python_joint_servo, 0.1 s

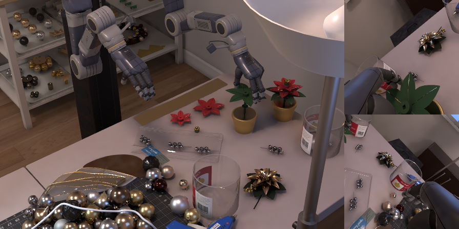R joints 20 7 0 134 12 -105 -12, 375 -258 271, 0 0 -100, 100 0 0, 96, tips 15 -12 123, 21 106 124, 4 106 125, -13 107 122, -28 104 102. L joints -14 28 -3 79 0 -68 2, 582 59 157, 2 -1 -100, -97 24 -2, 87, tips 15 5 125, 24 -97 126, 6 -98 125, -10 -43 56, -22 -42 51. Torso joints 654. Base. Camera 1375 -1289 1234, -51 61 -60, 78 62 -3
right.servo_j([0.345, 0.116, -0.009, 2.337, 0.208, -1.829, -0.218])
right.gripper.move(0.096)
right.move_thumb(0.015, -0.012, 0.123)
right.move_index(0.021, 0.106, 0.124)
right.move_middle(0.004, 0.106, 0.125)
right.move_ring(-0.013, 0.107, 0.122)
right.move_little(-0.028, 0.104, 0.102)
left.servo_j([-0.238, 0.480, -0.044, 1.375, -0.004, -1.183, 0.040])
left.gripper.move(0.087)
left.move_thumb(0.015, 0.005, 0.125)
left.move_index(0.024, -0.097, 0.126)
left.move_middle(0.006, -0.098, 0.125)
left.move_ring(-0.010, -0.043, 0.056)
left.move_little(-0.022, -0.042, 0.051)
torso.move(0.654)
base.move(0.000, 0.000, 0.000)

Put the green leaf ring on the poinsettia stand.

left.servo_j([-0.239, 0.477, -0.044, 1.368, -0.004, -1.173, 0.040])
left.gripper.move(0.072)
left.move_thumb(0.015, -0.009, 0.126)
left.move_index(0.025, -0.091, 0.127)
left.move_middle(0.005, -0.091, 0.125)
left.move_ring(-0.010, -0.043, 0.055)
left.move_little(-0.021, -0.042, 0.051)
